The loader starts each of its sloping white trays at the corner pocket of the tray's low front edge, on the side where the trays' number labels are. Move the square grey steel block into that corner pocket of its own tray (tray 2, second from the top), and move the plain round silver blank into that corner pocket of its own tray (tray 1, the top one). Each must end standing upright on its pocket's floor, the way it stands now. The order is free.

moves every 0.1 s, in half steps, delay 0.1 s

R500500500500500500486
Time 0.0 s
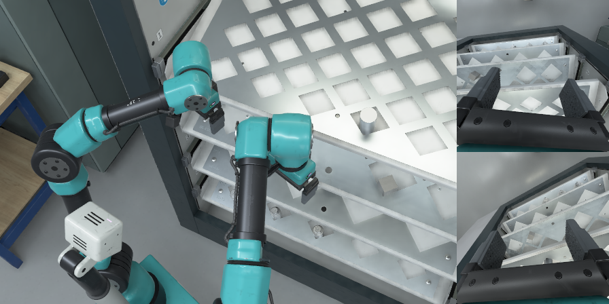C558 R513758390500600500428500570094 L462758440500600500429500570094

R510512500
R524530499500502502500
R538548499502508508500
R546562500506516514500
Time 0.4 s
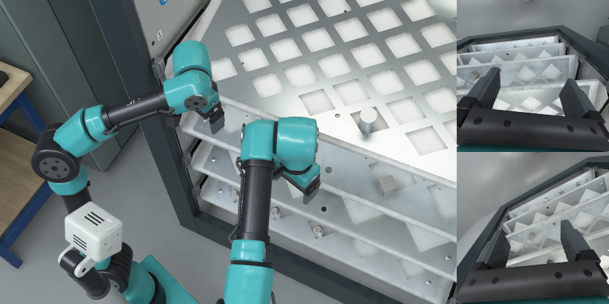C558 R518764390497600501430497572080 L462758440500600500429500570094

R548564500509524518500
R546560500509528522500
R542558501509528522500
R540556501511526522500
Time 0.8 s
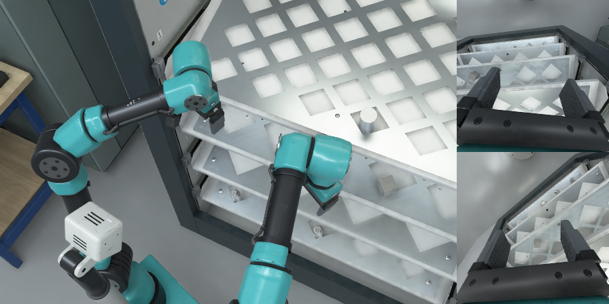C558 R528778390482598509447483583080 L462758440500600500429500570094

R542556501511528524500
R544556501509528524500
R542556503509528522500
R542556503509528522500 L500500500500500500486
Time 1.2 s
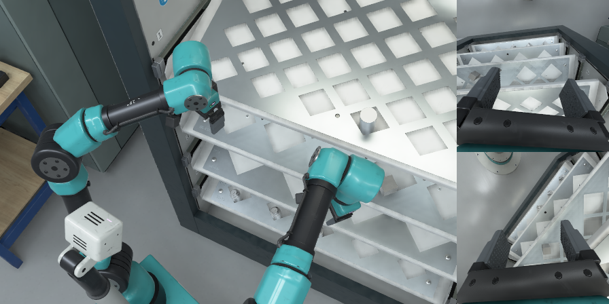C558 R538792391467592523474468591080 L462758440500600500429500570094

R542556503509528522500 L512502498
R544556503511526522500 L530506495502500498500
R544554501511528522500 L550510490506500496500
R544554503509528522500 L564514488512498492500
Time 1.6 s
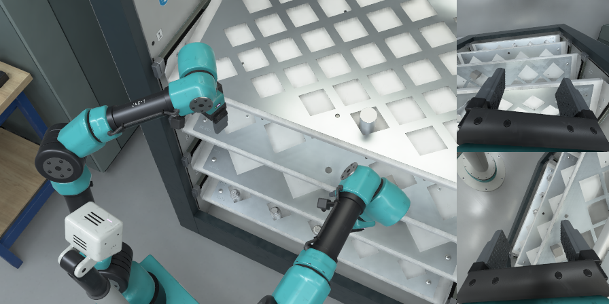C558 R547803391459584535496460591080 L468759439502600502429500570080

R546554502509526524500 L576516487518498485500
R544554505509526524500 L580516487521498481500
R544554507509528522500 L584516487521498481500
R544554509509528522500 L584516487521498481500
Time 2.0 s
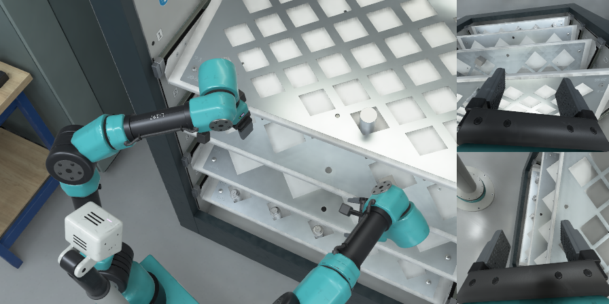C558 R557815392454574549522456587080 L485763436513598517427498569080

R546556508511528522500 L586516487523496479500
R546554510511528522500 L584516489523496479500
R547552514509528522500 L586516489523498481500
R547554516509528524500 L586516489523498481500
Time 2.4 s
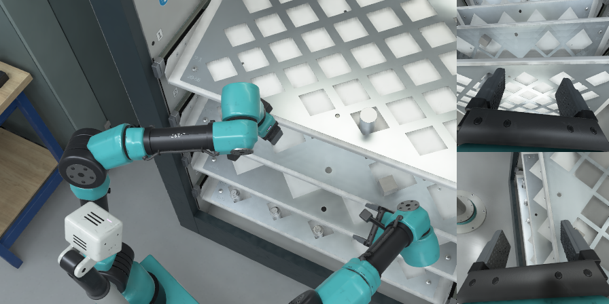C558 R568828396454560566551457574080 L507767434527589536425496566080

R547552518509528524500 L586516491523498479500
R547552522509528522500 L586518493523498479500
R547550526511528522500 L584518495523498479500
R547550528511528522500 L584518495523498479500
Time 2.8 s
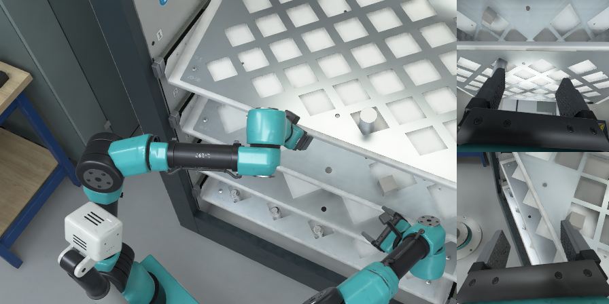C558 R579840401460547579572463558080 L525770432538577551423495564080

R545548533509528522500 L586518499523498479500
R543546537509528524500 L586520501523498481500
R543544543511528524500 L584520505523498481500
R544542549511528522500 L580522509521498481500
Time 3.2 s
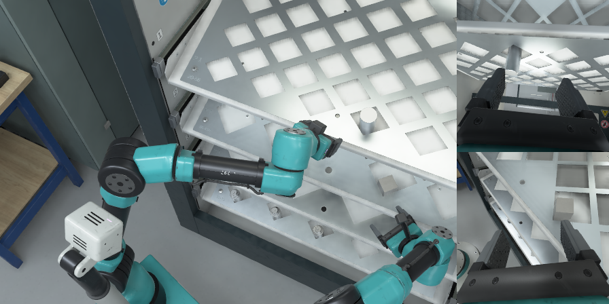C558 R588850410471535589588474539080 L544774433547561564422495562080

R542540561509524520500 L575522516518498485500
R540540571506518514500 L569524520514498490500
R532532569504512508500 L555522522508500492500
R522520557 L537518523504500496500
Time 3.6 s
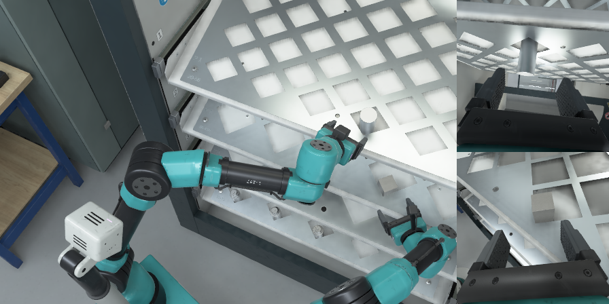C558 R596858424479529593594482527080 L557779437550552569421496561080

R511510538 L521510515
hold
hold
hold
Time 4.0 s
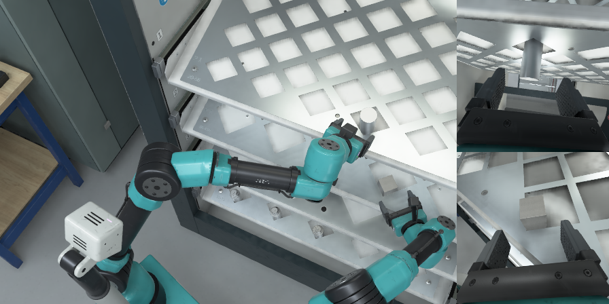C558 R597859427479529593594482527080 L559780439550552569421495561080

R500500502 L502502504
R497500516 L511506516
R493502534 L523514529
R490504550 L535522543
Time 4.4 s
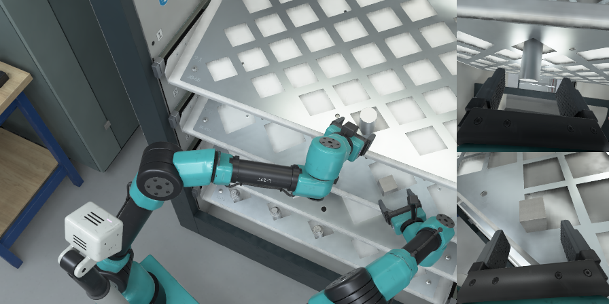C558 R596859431479529593594481527080 L561782442550552569421495561080

R486504561 L544526551
R488502556 L540524551
R490504546500500500480 L533518541500500500480
R493502534 L525514531
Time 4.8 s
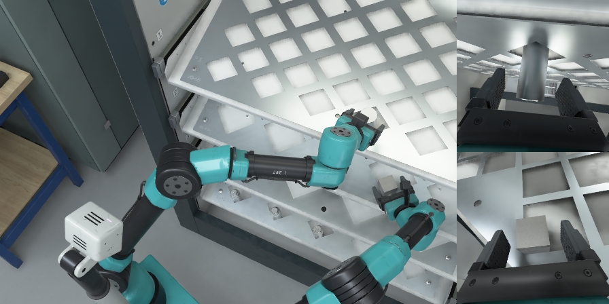C558 R593860444478529593594482528069 L570787453550552569420495560071

R495500526 L519512521
R496500514 L508504512
hold
hold
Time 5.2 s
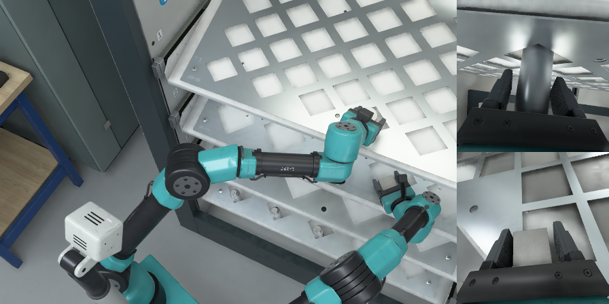C558 R593860446479529593594482528060 L572788456550552569420495560060

R502500498500500500460 L500500500500500500460
R500500498500500500460 L500500500500500500460
R500500500500500500460 L500500500500500500460
R500500500500500500460 L500500500500500500460
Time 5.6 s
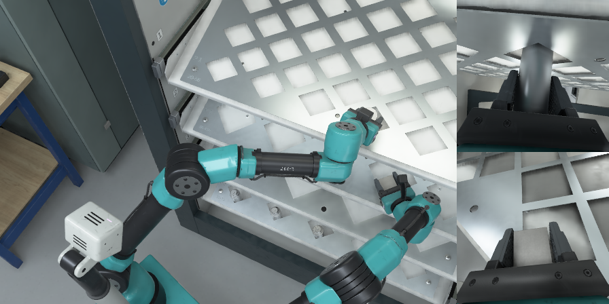C558 R592860446478529593594482528045 L572788456550552569420495560045

R502500502500500500490 L500500500500500500490
R502500502500500500490 L500500500500500500490
R502498502500500500490 L500498500500500500490
R504488504 L502488502
R504474506 L502474504
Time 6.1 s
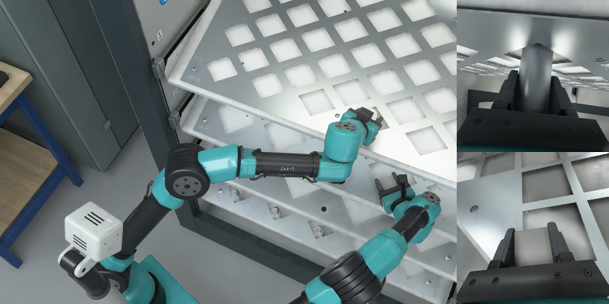C558 R593859446478530593594482528045 L572788456550552569421495560045

R504462508 L502466504
R504460508 L502464504
R502472504 L502476502
R500484500
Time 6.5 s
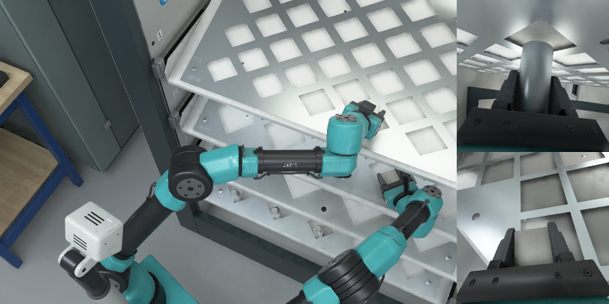C558 R594853448478530593594482528045 L573781457550552569420495560045

hold
hold
R480496511 L482498509
R457496523 L463498519
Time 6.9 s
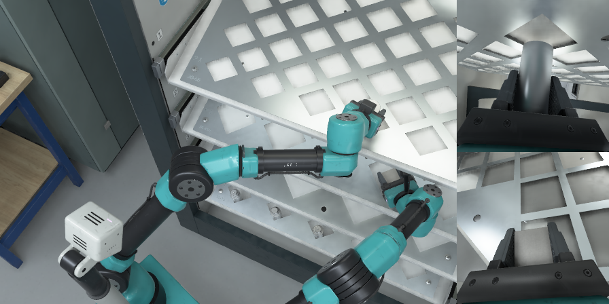C558 R591853449478530593594482528045 L570781458549552569420495560045

R433496536 L443496530
R421496543 L435498534
R410496549 L425496541
R410496549 L423500543
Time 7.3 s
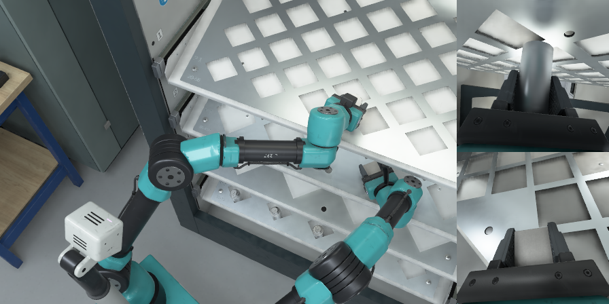C558 R575853458479530593594482527045 L558781465550552569420495560045

R410496549 L421498543
R410496547 L421498543500500500500
R410496547 L421496543
R410496549 L421498543
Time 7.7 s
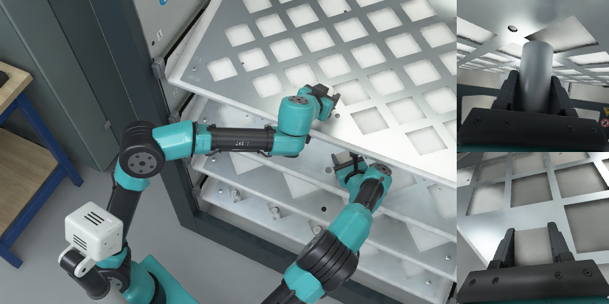C558 R555852468479530593594482527045 L540781474550552569421495561045

R408496549 L421498543
R410496549502500500500 L421498543
R410496549 L419498543
R410496549 L419498543
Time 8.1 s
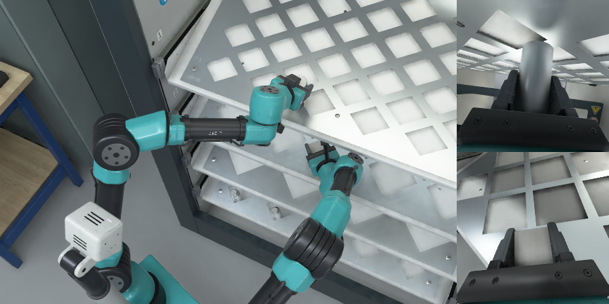C558 R532852481479529593594482527045 L521781484550552569421495561045

R408496549 L421496543
R410498549 L421498543
R408496549 L419498545
R410496549 L421496543
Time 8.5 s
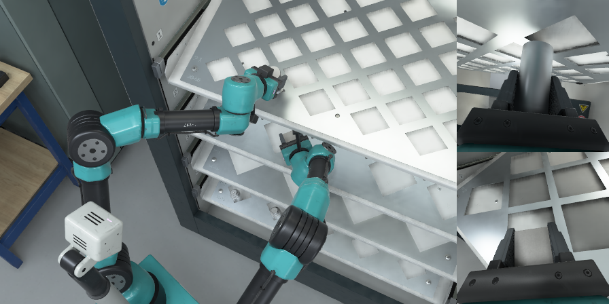C558 R515853490479530593594482527045 L505781492550552569421495561045

R410496549 L421496543
R410496547 L421498543
R410496547 L421498543
R410496549 L421500541
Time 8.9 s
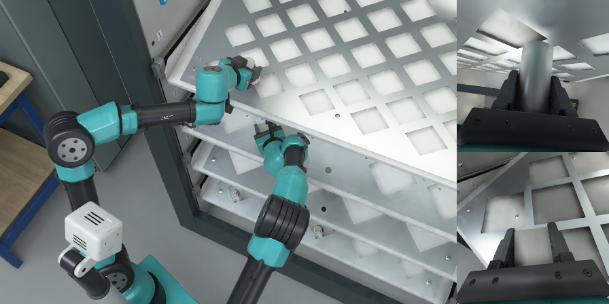C558 R495853501479530593594482528045 L488781502550552569421495561045

R410496549 L423500541
R412496549 L427502540
R418500547 L437506536
R427506542 L449512532
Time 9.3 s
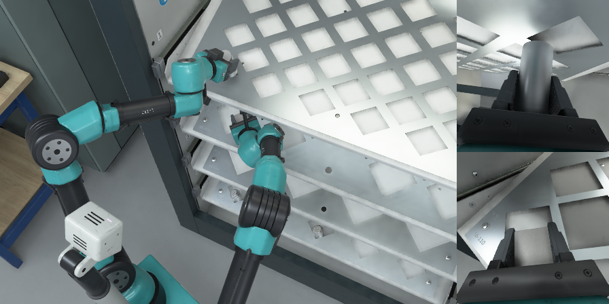C558 R475853511479530593594482528045 L472782510550552569421495561045

R455514530 L469516521
R479520519 L484518515
R498518508 L496518508
R502518504 L500516504
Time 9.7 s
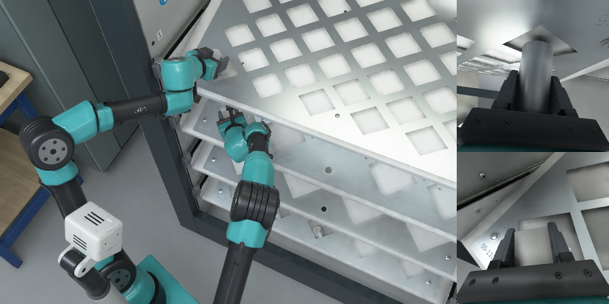C558 R468858516478530593594482528045 L468787514550552569421495561045

R504506500 L502508500
R502500500 L500502500
hold
hold
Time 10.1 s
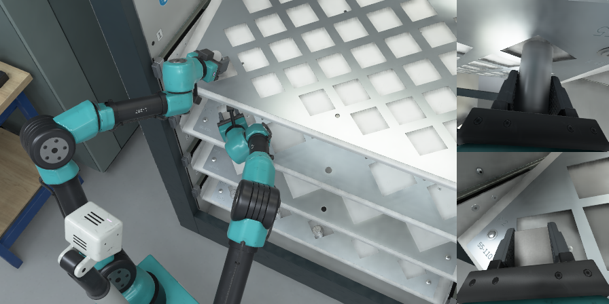C558 R469859516478530593594482528045 L468787514550552569421495561045

R500502502502500500519 L500500500500500500519
hold
hold
L502500500
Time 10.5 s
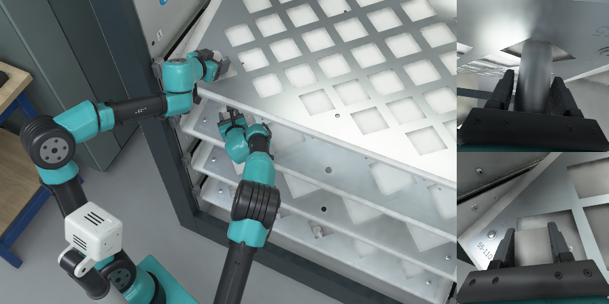C558 R469859516479530593594482528045 L468787514550552569421495561064

hold
R500502500
hold
hold
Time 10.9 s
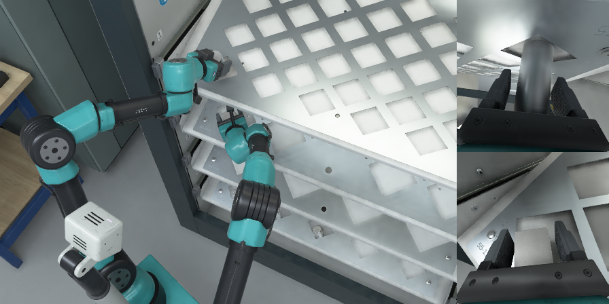C558 R469859517479529593594482528064 L468787514550552569421495561064

R502502496500500500516 L498498496500500500516
R505498480 L485494482
R511492460 L473488465
R516488437 L458482445
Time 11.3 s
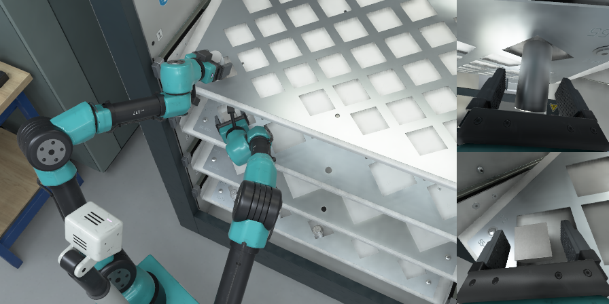C558 R470858512479529593594482527080 L465786510550552569421495561080

R519488421 L448480434
R519484415 L444476428
R519486419 L448478432500500500500
R516490435 L458482443
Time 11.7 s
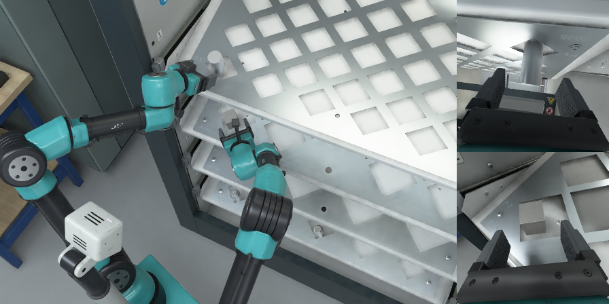C558 R475855493479529593594482527080 L453780493550552570420495560080

R511494458 L471490463
R505498478 L485496480
hold
L500500500
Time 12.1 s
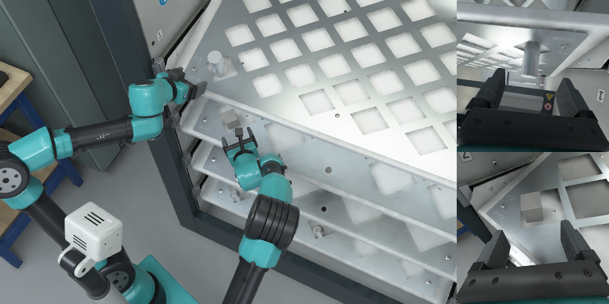C558 R476854489479529593594482527080 L450780489550552569421495560080

R500500500
hold
hold
hold
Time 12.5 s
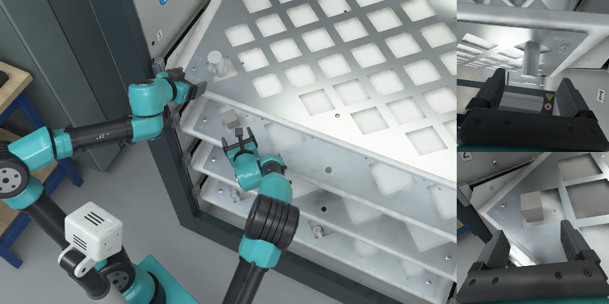C558 R476854488478529593594482528080 L450780489550552569421495560080

hold
hold
hold
hold
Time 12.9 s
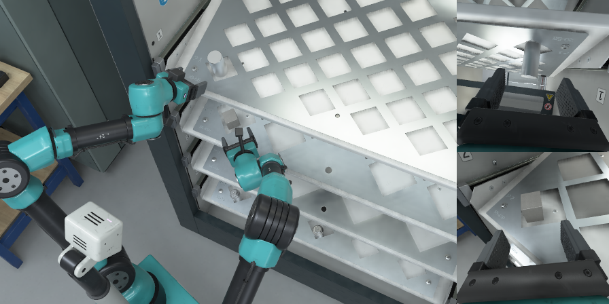C558 R476854488478529593594482528080 L450780489550552569421495560080

done
